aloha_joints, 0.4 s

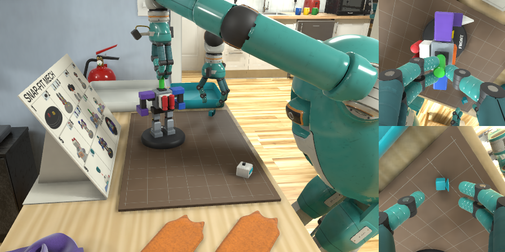R joints 111 87 -72 131 -77 87 101, 396 -226 901, 0 0 -100, -85 52 0, 44, tips 0 -31 146, 12 30 146, -12 30 146. L joints 141 24 -82 44 -70 106 -12, 573 -29 1056, -2 5 -100, 44 -90 -6, 6, tips 0 12 146, 12 -11 146, -12 -11 147. Torso joints 377. Base. Camera 512 914 1302, -2 -91 -41, -100 2 1
[2.454, 0.426, -1.437, 0.772, -1.226, 1.847, -0.209, 0.05, 0.000, 0.012, 0.146, 0.012, -0.011, 0.146, -0.012, -0.011, 0.147, 1.934, 1.511, -1.257, 2.282, -1.349, 1.510, 1.769, 0.35, 0.000, -0.031, 0.146, 0.012, 0.030, 0.146, -0.012, 0.030, 0.146, 0.377, 0.000, 0.000, 0.000]

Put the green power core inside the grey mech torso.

[2.446, 0.444, -1.424, 0.790, -1.216, 1.834, -0.203, 0.00, 0.000, 0.007, 0.145, 0.012, -0.008, 0.145, -0.012, -0.007, 0.146, 1.934, 1.511, -1.257, 2.282, -1.348, 1.510, 1.768, 0.35, 0.000, -0.031, 0.146, 0.012, 0.030, 0.146, -0.012, 0.030, 0.146, 0.377, 0.000, 0.000, 0.000]
